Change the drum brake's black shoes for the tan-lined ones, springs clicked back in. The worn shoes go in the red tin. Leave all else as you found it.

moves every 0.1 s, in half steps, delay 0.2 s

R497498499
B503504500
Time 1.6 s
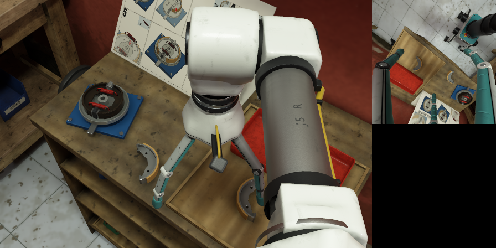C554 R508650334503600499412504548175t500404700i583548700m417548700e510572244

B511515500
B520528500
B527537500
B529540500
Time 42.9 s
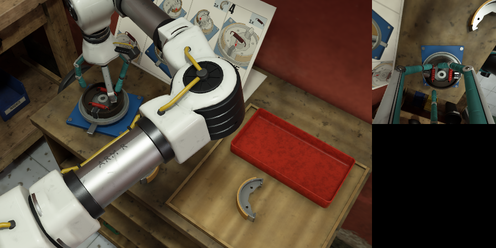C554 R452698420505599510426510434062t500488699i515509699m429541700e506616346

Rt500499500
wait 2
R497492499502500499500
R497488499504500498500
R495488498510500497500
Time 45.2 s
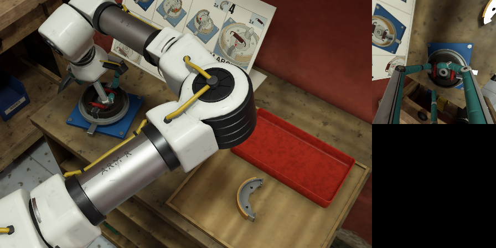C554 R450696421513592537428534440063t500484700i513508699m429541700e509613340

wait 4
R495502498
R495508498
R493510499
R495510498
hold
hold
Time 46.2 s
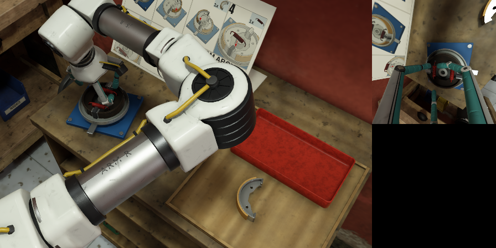C554 R450698421513592537428534440063t500484700i513508699m429541700e509614341

hold
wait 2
Rt500505500i496498500
hold
hold
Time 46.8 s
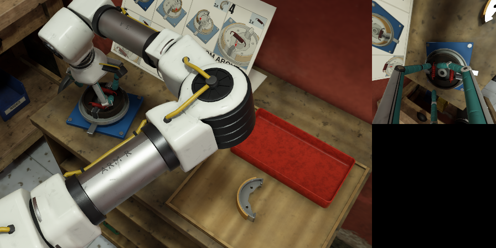C554 R449698421513592537428534440063t500484700i513508699m429541700e509614341

Rt500503499i498498500
Rt500504499i497497500
Rt500506498i496496499
Ri495495499
Rt500507498i495494498
Ri494493497
Rt500507498i494493496
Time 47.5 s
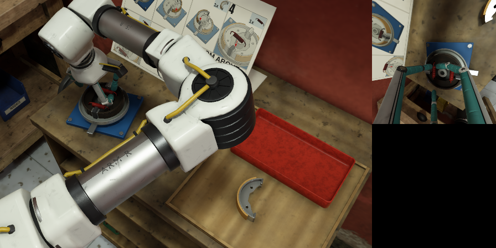C554 R450698421513592537428534440057t500489700i510506700m429541700e509614341

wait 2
R496490500e499494498
R496480500e500488496
R498460496500498500500e502480487
R500446491500492500500
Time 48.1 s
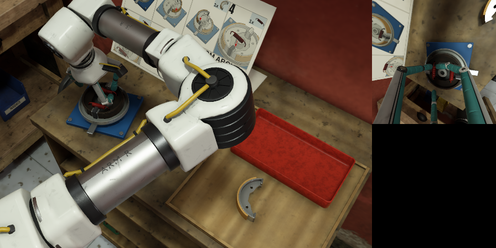C554 R450698421513592537428534440057t500489700i510506699m429541700e509614341

R509452479497482499500
R517470468496470500500
R522486461496460500500
R523494455496456500500
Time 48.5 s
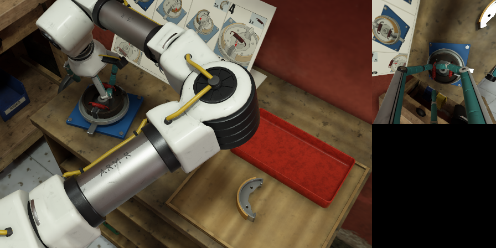C554 R450691419511592537431534436057t500490699i510507699m429541700e509610338

R523496455497456499500
R521498454497456499500
R521498454498456501500
R521500454498454501500
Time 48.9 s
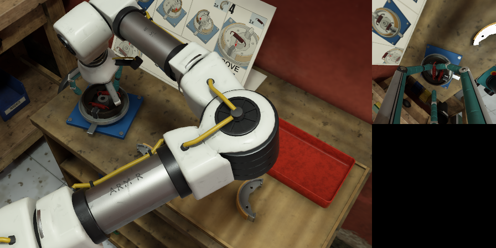C554 R454690412502593536449532420057t500490699i510507699m429541700e516613328

R523500455500454500500e528524426
R523502455501454502500
R522510456503456501500
R521524459503458501500
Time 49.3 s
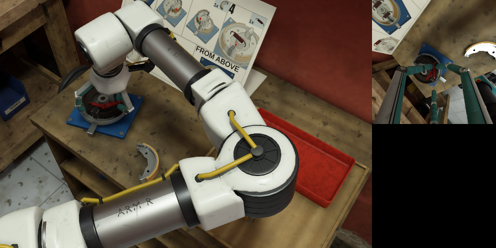C554 R458690405492593535472532409057t500490699i510507699m429541700e521617316

R515548469503468501500
R509566479500480500500
R503570489500490500500
R499560494
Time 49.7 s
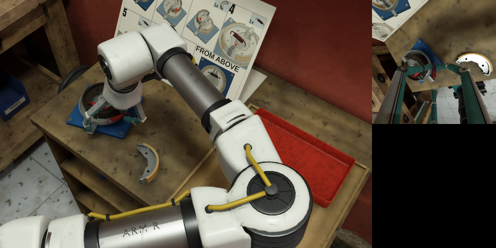C554 R461695398484593534492533406057t500490699i510507699m429541700e524622305

R498538496
R496518497
hold
hold
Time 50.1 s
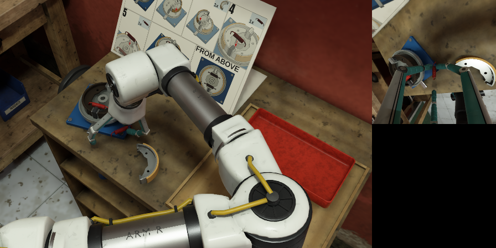C554 R461705397483593533495533406057t500490699i510507699m429541700e524627304

hold
R498502501505502502500
R500506500510504506500
R500512500510504506500e504510470
R501514497507502505500
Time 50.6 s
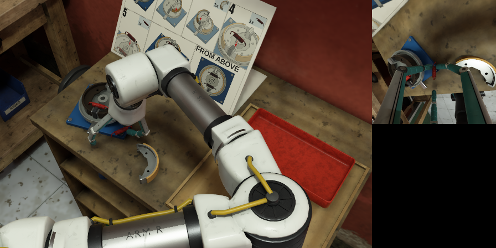C554 R461705397483593534495533406057t500490699i510507699m429541700e525628304

hold
R497506499
hold
hold
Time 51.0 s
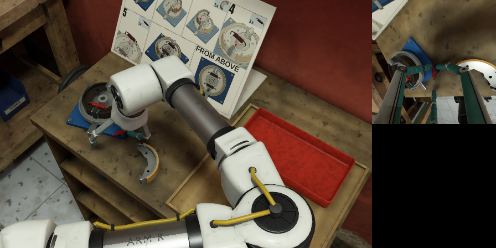C554 R461708398480590538492538408057t500490699i510507699m429541700e525629300

hold
hold
Rt500488500i507504500
Rt500489499i511506500
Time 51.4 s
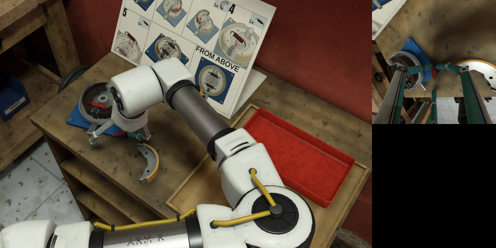C554 R461708398480590539492538408057t500490699i510507699m429541700e525629300

Rt500490499i512508500
Rt500498500i503502500
Rt500502501i497498500
Rt500504501i495496500
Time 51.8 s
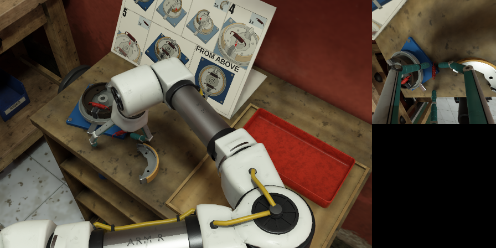C554 R461708398480590539492538408071t500479699i519512699m429541700e525629300

hold
hold
hold
R497476499
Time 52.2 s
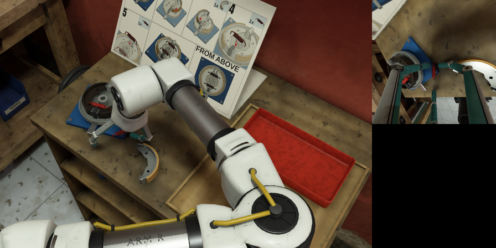C554 R461708398480590539492538408066t500482700i516509699m429541700e525629300

R498450501
R498416501
R496398502497504499500
R490410508489512501500
R483436514479522503500e488458552
